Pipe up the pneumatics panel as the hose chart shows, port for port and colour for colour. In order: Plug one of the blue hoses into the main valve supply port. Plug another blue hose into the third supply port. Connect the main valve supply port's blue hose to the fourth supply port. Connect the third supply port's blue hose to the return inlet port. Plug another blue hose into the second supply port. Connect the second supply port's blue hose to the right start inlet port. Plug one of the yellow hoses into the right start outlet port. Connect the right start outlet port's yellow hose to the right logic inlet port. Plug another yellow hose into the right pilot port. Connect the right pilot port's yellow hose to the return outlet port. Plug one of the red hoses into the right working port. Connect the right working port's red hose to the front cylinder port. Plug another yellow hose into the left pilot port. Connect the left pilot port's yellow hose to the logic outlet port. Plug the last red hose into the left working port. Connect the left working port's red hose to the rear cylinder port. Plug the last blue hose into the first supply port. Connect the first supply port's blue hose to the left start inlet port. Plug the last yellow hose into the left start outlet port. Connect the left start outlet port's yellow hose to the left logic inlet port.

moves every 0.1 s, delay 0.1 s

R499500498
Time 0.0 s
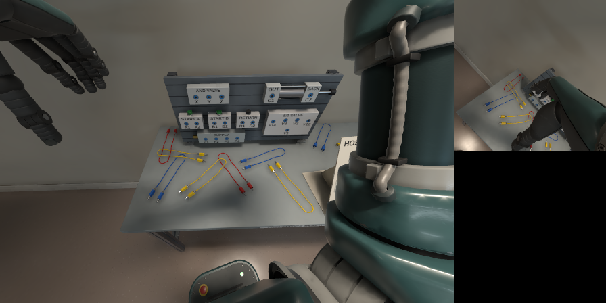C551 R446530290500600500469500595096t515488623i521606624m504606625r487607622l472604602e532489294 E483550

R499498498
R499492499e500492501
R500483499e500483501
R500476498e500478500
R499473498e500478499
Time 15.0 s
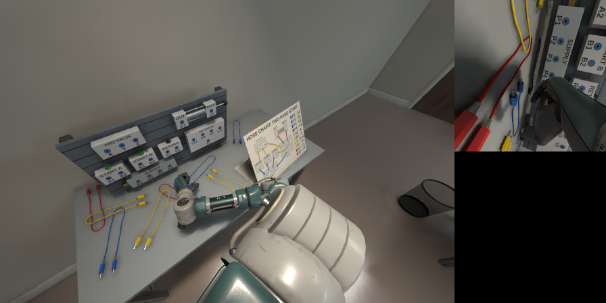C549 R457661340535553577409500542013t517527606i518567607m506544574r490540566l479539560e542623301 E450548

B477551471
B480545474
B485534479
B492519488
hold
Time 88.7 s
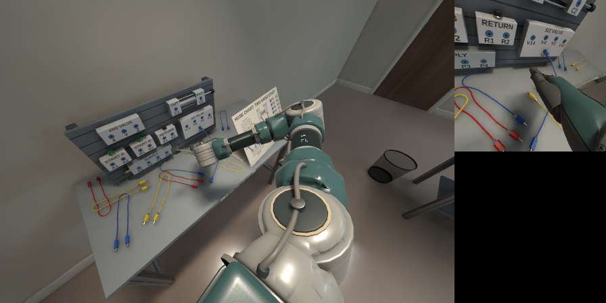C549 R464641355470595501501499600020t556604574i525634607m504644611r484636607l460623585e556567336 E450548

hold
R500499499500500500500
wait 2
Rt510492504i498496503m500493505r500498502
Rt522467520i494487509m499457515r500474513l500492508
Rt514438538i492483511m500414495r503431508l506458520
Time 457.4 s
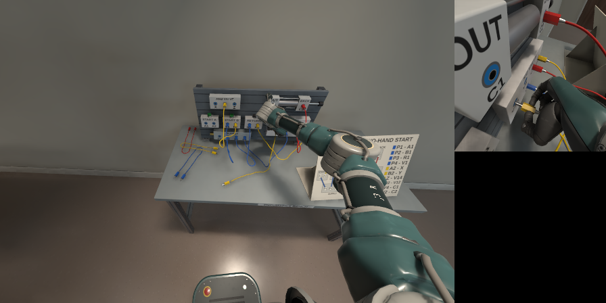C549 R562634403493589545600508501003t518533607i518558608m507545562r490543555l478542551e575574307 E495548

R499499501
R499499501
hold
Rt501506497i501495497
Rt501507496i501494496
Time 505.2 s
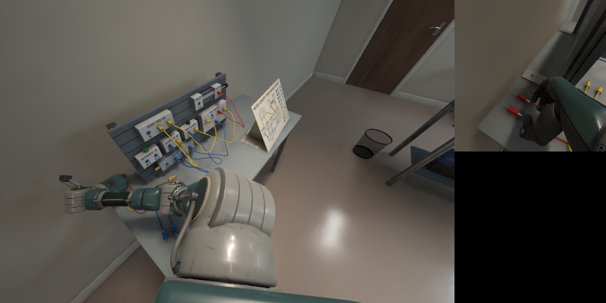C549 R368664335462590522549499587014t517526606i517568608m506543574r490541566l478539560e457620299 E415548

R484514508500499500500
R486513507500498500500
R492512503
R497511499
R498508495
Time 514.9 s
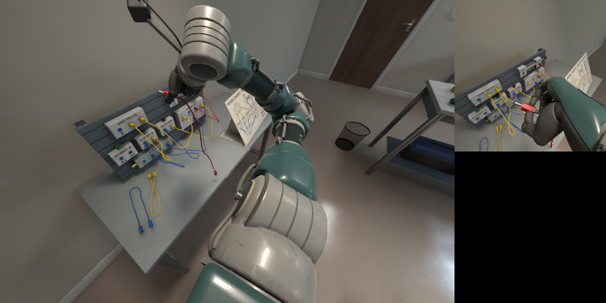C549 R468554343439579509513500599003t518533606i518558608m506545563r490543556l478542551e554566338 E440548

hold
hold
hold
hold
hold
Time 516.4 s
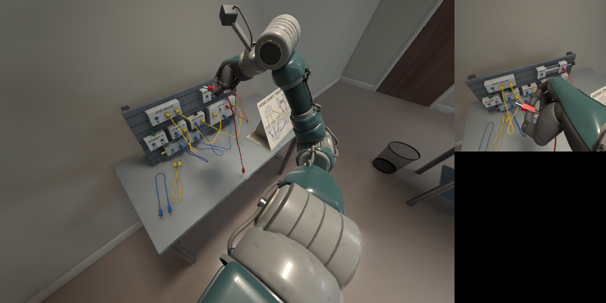C549 R489558359440579489482500598003t518533607i518558608m506545563r490543556l478542551e567588324 E449548

R502502507501491500500t501508496i501493496
Rt501510495i501492496
Rt501506497i501495498
Ri501496498
R500499498500500500500
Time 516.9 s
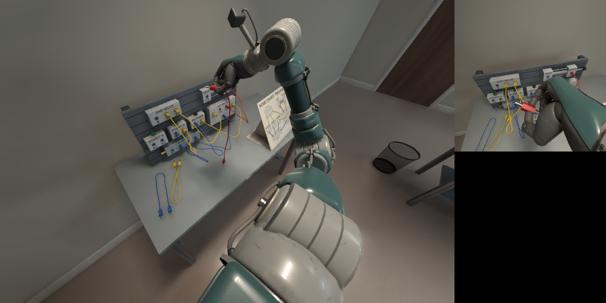C549 R490559361441579484474500597003t518533607i519558607m506545563r490543556l478542551e567589324 E449548

hold
hold
R501507499
R501518499
R507528505500503499500
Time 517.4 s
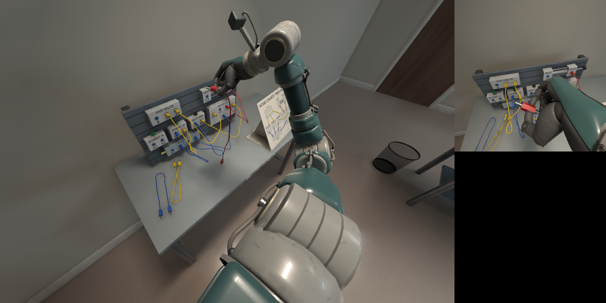C549 R490561361441579484474500597003t518533607i519558607m506545563r490543556l478542551e567590323 E449548

R515532514500506498500
R525534524500509497500
R532535531501512496500
R535534535501514495500
R536534536501515495500t501507497i501494498
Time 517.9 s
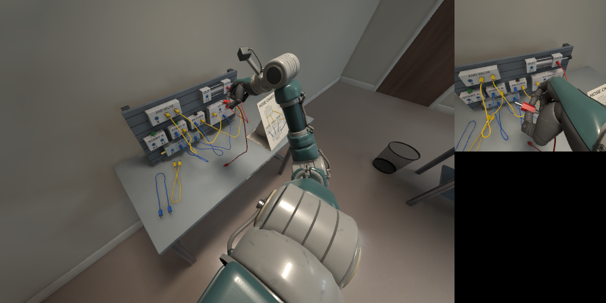C549 R503581375443582494491501600003t518533607i519558607m506545563r490543556l478542551e567605313 E449548

R536534536501515495500t501508496i501493497e507509485
R536534536500514496500t501509495i501492496
R533535537500515496500t501511495i501491496
R527536539500518495500t502512494i502490495
R512538540500521496500
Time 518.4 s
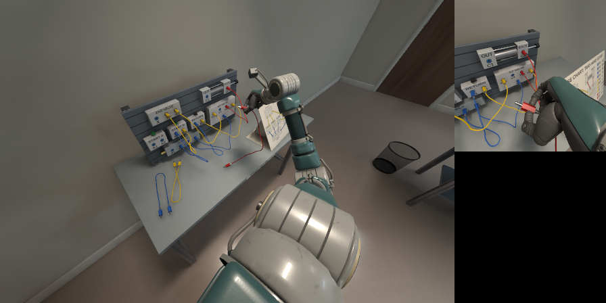C549 R521600396450586508518501598002t518534606i518557607m506545563r490543556l478542551e568609308 E449548

R494539540500525497500
R481539540500527497500
R475538540500527497500
R474535537500525498500
R475531534500522499500
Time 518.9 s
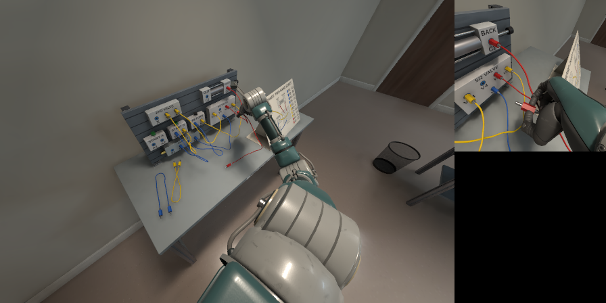C549 R514621417463589527559501581002t518534606i519557607m506545563r490543556l478542551e555610316 E449548

R476524529501516499500
R477518525501510499500
R481513520501506500500
R485509516501504500500
R490504509
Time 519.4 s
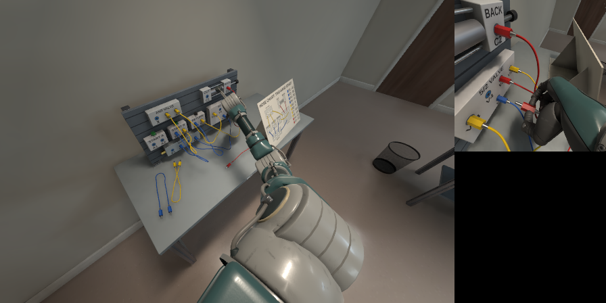C549 R503631430469589533572500569002t518534606i519557607m506545563r490543556l478542551e537608324 E449548

R496500503t500509495i501491496
Rt500506497i501494498
Ri501495498
hold
hold
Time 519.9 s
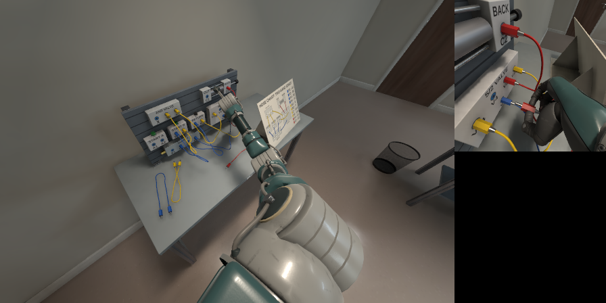C549 R502632431469589533573499569003t518533607i519558608m506545563r490543556l478542551e536608324 E449548

R499499499
R494500505
R488500511
R486500513
R488500510
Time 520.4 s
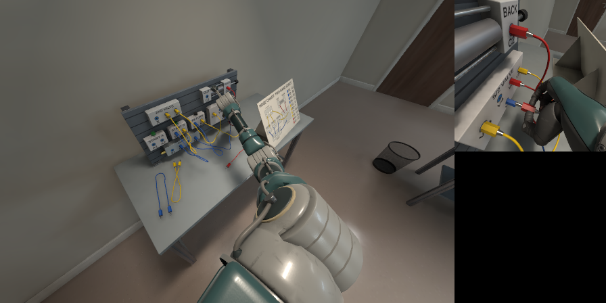C549 R498632436469589533573499569003t518534607i519558608m506545563r490543556l478542551e530605327 E449548

R494499505
hold
hold
hold
hold
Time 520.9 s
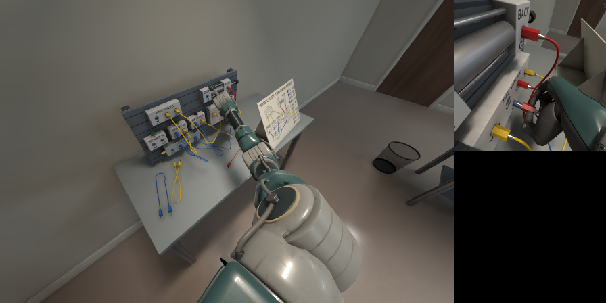C549 R496632437469589533573499569003t518534607i519558608m506545563r490543556l478542551e528604328 E449548

R498500502499500500500
R495500505499499499500
R495499505
R496499502
R498499500
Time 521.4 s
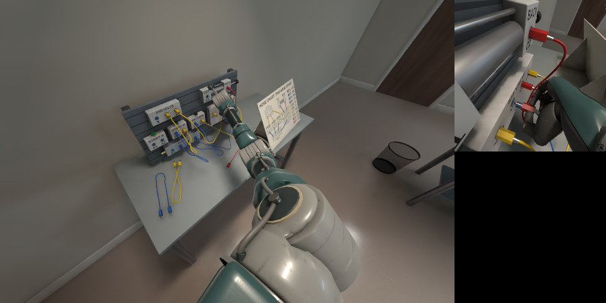C549 R495633439470590532572499569003t518534607i519558608m506545563r490543556l478542551e525602329 E449548

R498499500
R499499500
R499499500
R499498500
R498498500
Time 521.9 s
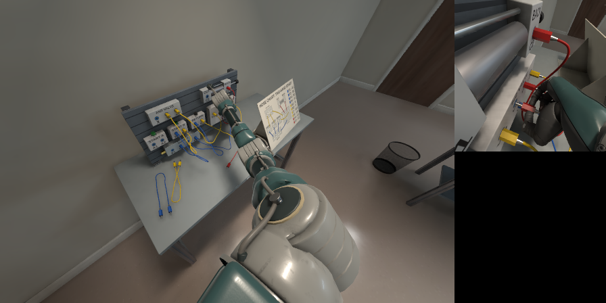C549 R494633440470590532572499569003t518534607i519558608m506545563r490543556l478542551e524601330 E449548

hold
hold
hold
R500498499t501508496i502492496
R499498500t501509496i502491496
R498497501t501510495i501490495
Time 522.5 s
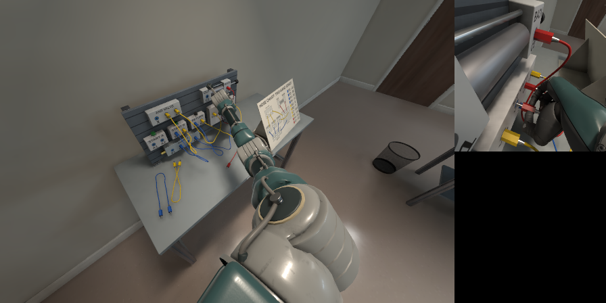C549 R494633441470590532572499569003t517534607i519558608m506545563r490543556l478542551e523600330 E449548

R496497501t502512494i501489494
R495497501t502514493i502487493
R495498501t503516492i503486492
R496498501t503517490i503484490
Rt504519489i503482489
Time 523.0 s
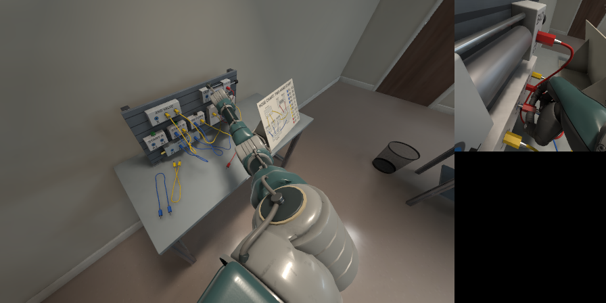C549 R492632442470590532572499569002t515534606i519557608m506545563r490543556l478542551e520599332 E449548

hold
hold
hold
hold
R498498498t504517490i503483489
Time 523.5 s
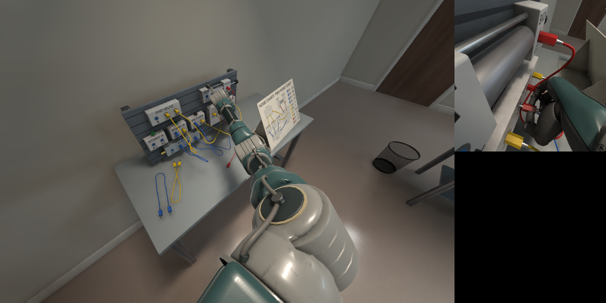C549 R492632442470590532572499569001t515535606i519557608m506545563r490543556l478542551e520599331 E449548

R499498497t503511494i501490494m500499504r500499502l500499501
R500498496t502501499i499501498m500499506r500499505l501498505
R502498495t501496502i499506500m500498508r500497509l501498508
R508499491t501495501i499506500m500500504
R513499487500501500500t501495501i499505500m500500502
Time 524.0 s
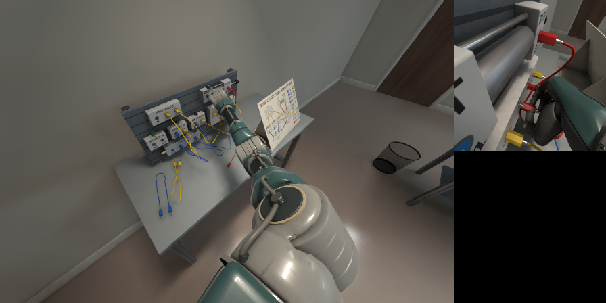C549 R493632441470590532572499569005t517533607i518562607m506543570r490541563l479539557e523601330 E449548

R510499490t501498499i500502500m500500502r500500502
Rt500500499i500500501m500500502l500500501
Ri500499500m500501504
Rt500501500i500499500
hold
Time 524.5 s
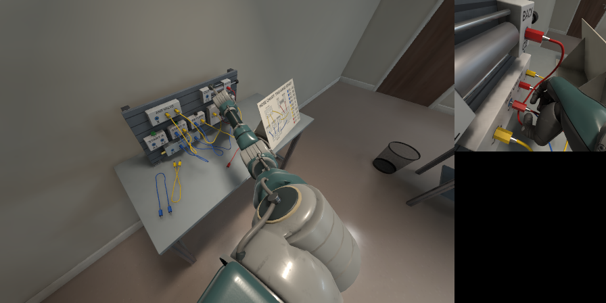C549 R496632439470590533573499569009t517530606i518564608m506543573r490540566l478539560e526603329 E449548

hold
R501499497t500504500i501495500
hold
R501499498t500504500i501495500
Ri500495500
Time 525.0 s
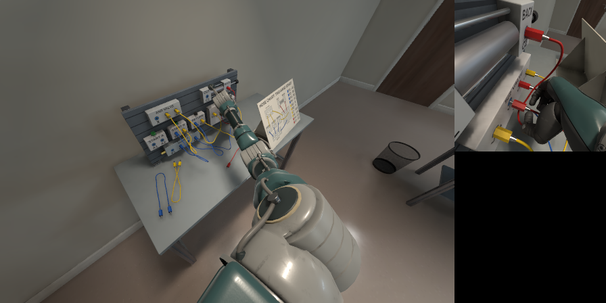C549 R496632438470590533573499569004t518533607i519560608m506544575r490540566l478540560e526603329 E449548

Rt500502500i500495500
Rt500502500i500495500
R500498498t500502500i501495500
R499497498t500503500i501495500
R497497500t500503500i501495499
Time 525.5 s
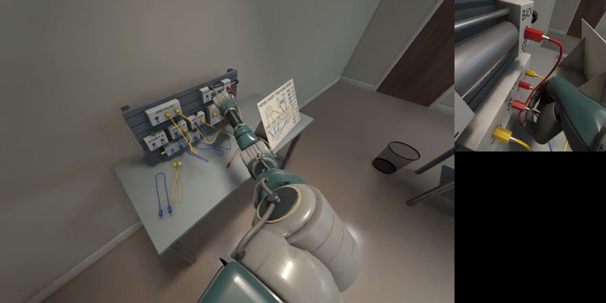C549 R496632438470590533573499569000t518536607i519553609m506544575r490540566l478540560e526603329 E449548

R494498502t500504497i500495497m500500499
R492498503t501505497i501494497m500500498r500500498l501500499
R491498504t502506497i501494496m500500497l501500498
R490498505t502507497i501493496m500500497r500500497l500500497
R489497505m500500497
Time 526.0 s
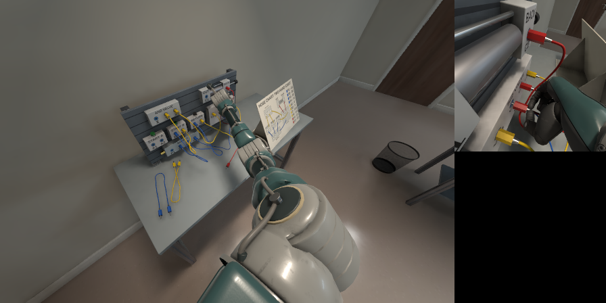C549 R494632440471590532573499568000t516536607i519552608m506544572r490540564l479540558e522601331 E449548

R489496504t503508496i502492495r500501498l500500498
hold
R492499502
Rt503509495i502490494m500500498r500500498l500501499
hold
Rt503511494i502489493m500500498
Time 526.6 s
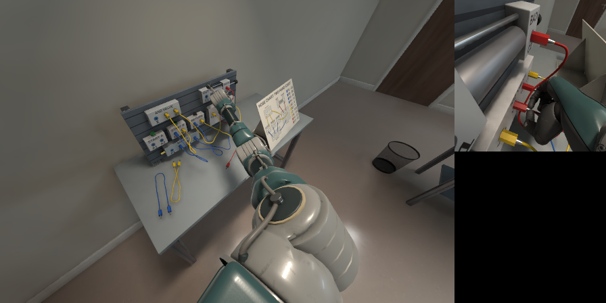C549 R493632441471590532573499568000t516537606i519553608m506544569r490541561l478540555e521600331 E449548

hold
Rt503512494i503488493m500500499r500501499l501500499
R495499500i503487492m500500499
R500501498
R502502497t503513492i503486491m500500499r500500499l500500499
R502501496e507499500
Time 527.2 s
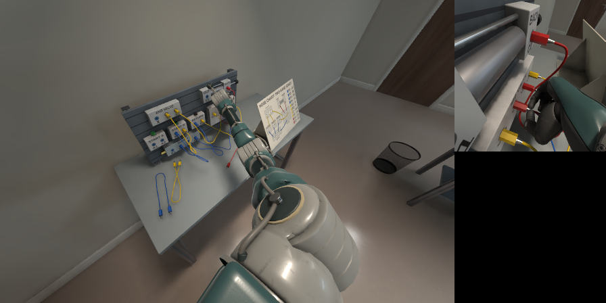C549 R494632440470590533573499568000t516537606i519553608m507544567r490542560l479541554e523601330 E449548

R501500496t503514492i503485490m500500499r500500499e505498501
hold
Rt503515491i503484489m500500499r500501499l500501499
hold
Rt503516490i503483488m500500499r500501499
Rt503513492i503487490m500500501r499500500l501499500
Rt501503498i500499496m500500504r500498503l501498503
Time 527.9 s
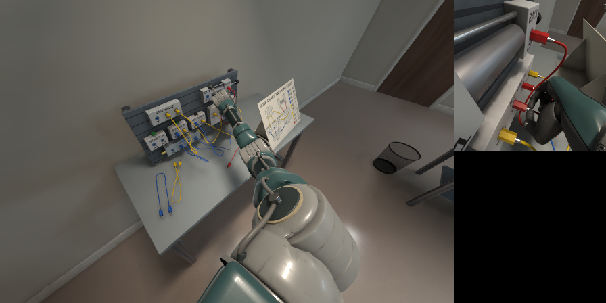C549 R495632439470590533573499569000t517537606i519552609m507544565r490542558l478541553e525601330 E449548

Rt501492500i499511499m500501505r500499503l500499504
Rt500490501i498514500m500500505r500499507l500499505
Rt499488501i498514501m500501504l500499504
R501499498500500500500t500495500i499506500r500499504
R500499498m500499503
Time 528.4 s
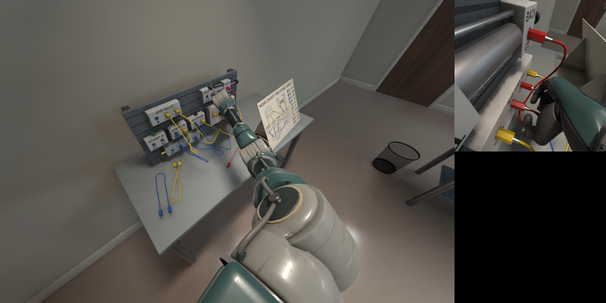C549 R495632439470590532573499569015t517526607i517567608m507545572r490540565l478539559e525601330 E449548

hold
hold
R500498498
R502494496
R505488494
R508481491
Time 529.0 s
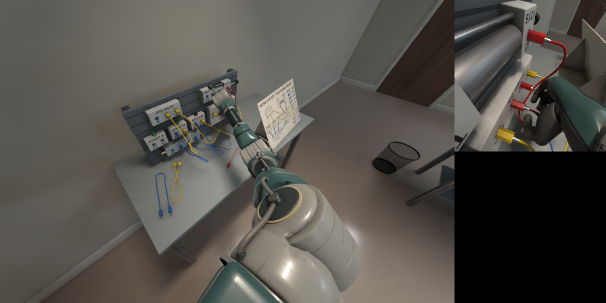C549 R496631438470590532573499569013t518527606i517567607m507543574r490540566l478539559e526602330 E449548

R510476489
R507481491
R503491495
hold
hold
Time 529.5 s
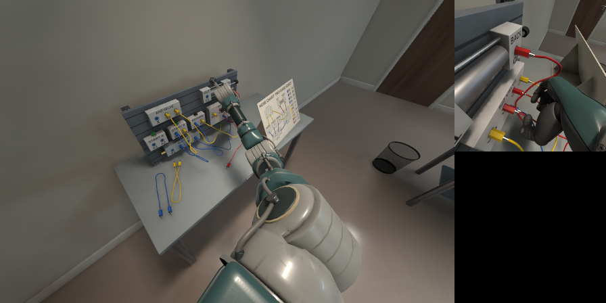C549 R498624436470590532573500569013t518527606i517567607m507543574r490540566l478539559e530602329 E449548

Ri500499501
hold
R504498495500499500500
R514497484500498500500
R525495472500496500500
R535495462500494500500i500500499
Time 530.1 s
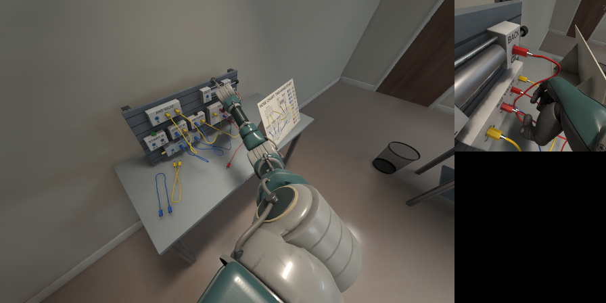C549 R501623433470590532572500570013t518527606i517566608m507543574r490540566l478539559e534604327 E449548

R540497456500492500500
R542501453500488500500
R541506452499483500500
R540512452499478500500
R535517454500473499500e544508450
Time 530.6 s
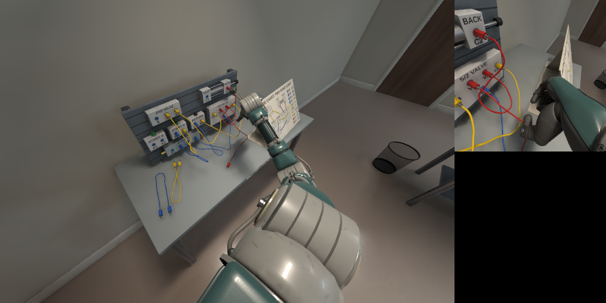C549 R520623411464590526558500582013t518527606i517566607m507543574r490540566l478539559e560613310 E449548

R524521459500467499500
R510523465500463500500
R498525472500462500500
R489526477500462500500
R483526481500461500500
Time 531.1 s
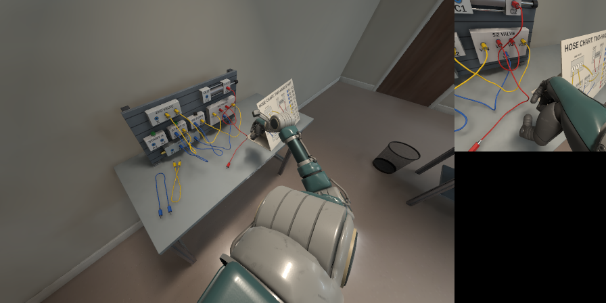C549 R529636390457590498495500600013t518527606i517566607m507543574r490540566l478539559e578613291 E449548

R480526483500461500500
R478526485500461500500
R477526486499461500500
R477525488500462500500
R478523491500465500500
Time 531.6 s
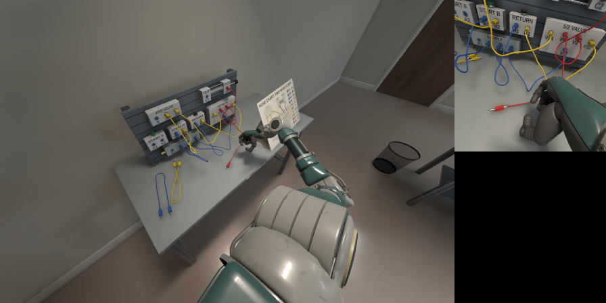C549 R520649381467590472436501577013t518527606i517566607m507543574r490540566l478539559e576610299 E449548

R479521495500469500500
R482520498500474500500
R487522499501480500500
R493520499501486500500
R497511498
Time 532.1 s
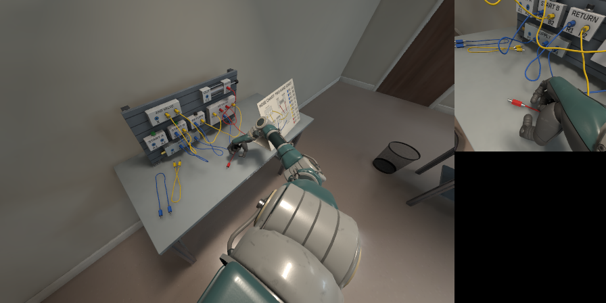C549 R511661378486590458406501534013t518527606i517566607m507543574r490540566l478539559e561607314 E449548

R500503498500498500500
hold
hold
R489505492501502500500
R478512486501504500500
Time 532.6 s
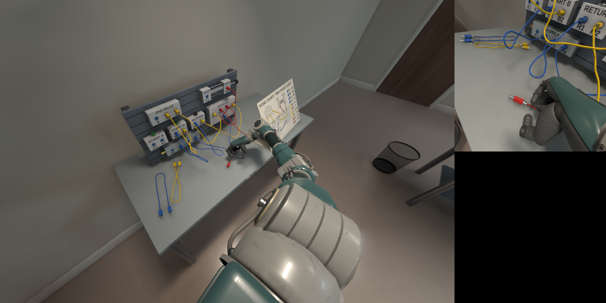C549 R511664378488590458404501529013t518527606i517566607m507543574r490540566l478539559e558608316 E449548

R476517484500505500500
R482519488500504500500
R490519493
R497516497
R500508499
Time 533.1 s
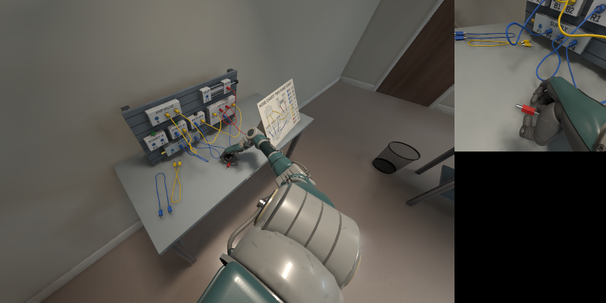C549 R501674373486590459406501534013t518527606i517566607m507543574r490540566l478539559e555614312 E449548

hold
Ri500501500
Ri500501501
Rt499502501i500499501
Rt499505501i500496501
Ri500495500
Ri501495500
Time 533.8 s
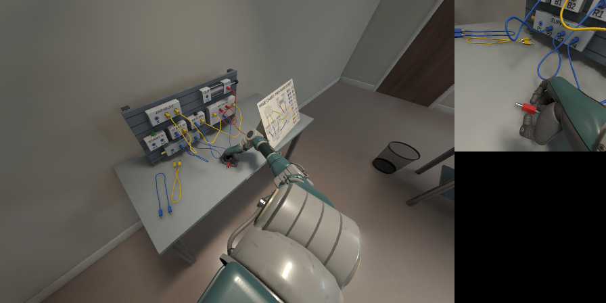C549 R501675373486590459406501534008t518530607i518563608m507543574r490540566l478539559e555614312 E449548

Ri501495500
Rt500502500i501495500
Ri500499500
Rt500503498i501496498m500500499
Rt500508496i501492496m500500497r500500497l501501498
Rt501511495i502488494
Rm500500497r500500497l501501497
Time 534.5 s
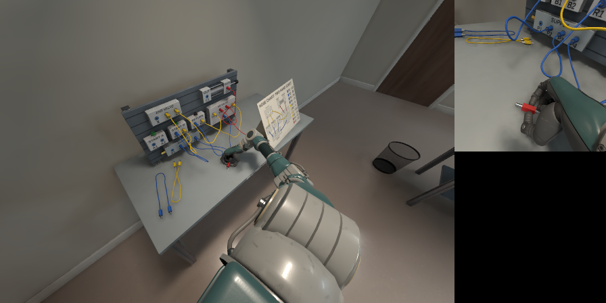C549 R501675373486590459406501534003t518533606i519558607m507543572r490540564l479539558e555614312 E449548

Rm500500497r500500497
Rt500511495m500500497l500500498
Rm500500497r500500497l500500498
hold
Ri501489494m500500497r500501497l500501498
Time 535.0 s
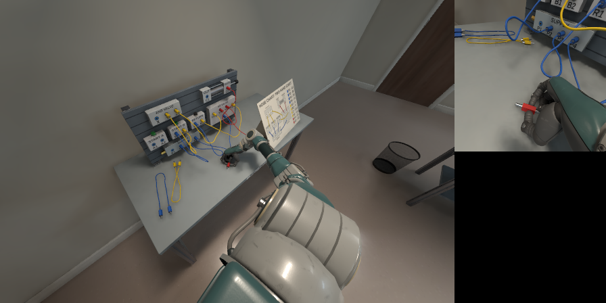C549 R501675373486590459406501534002t518533606i519558608m507543568r490540560l479540554e555614312 E449548

Ri502488494m500500497l500501498
Rt502517491i504483490r500501498l500501498
Rt502520488i504481487m500501498r500501498l500501498
Ri502480487
Rm500501498r499501499
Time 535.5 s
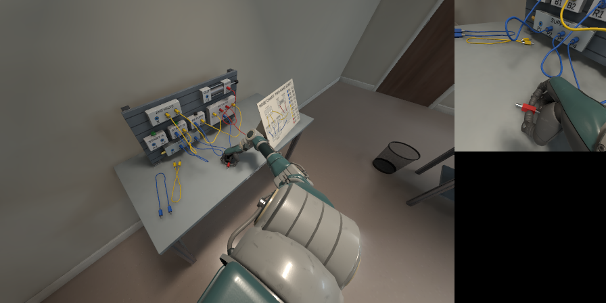C549 R501675373486590459406501534002t518534606i519557607m507544564r490541557l478542551e555614312 E449548

Rr499501499
R501502498
hold
R503495496500502499500t502518490i504483490r500501500
R506485493499505499500t501516491i503484491
R510472491499510499500t501514492i503486492
R512463491499515499500t501510495i502490495r500501499
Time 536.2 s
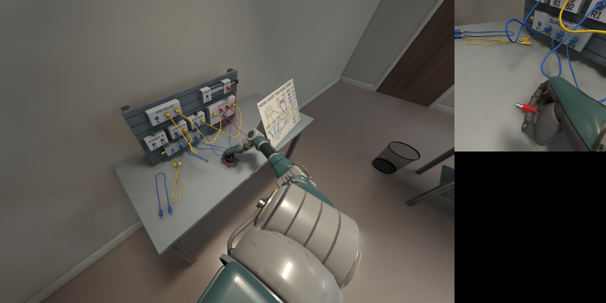C549 R503671371485590459408502539002t518534607i518557608m507545563r490543556l478542551e562614307 E449548

R514459492499521499500t500506497i501493497l500500499
R515459494499526500500t501507496i502492496
R516457497499531500500t501508496i502491495
R515453501499535500500t501509495i502490494
R513451503499537500500t501510494i502489493l501500501e516498477
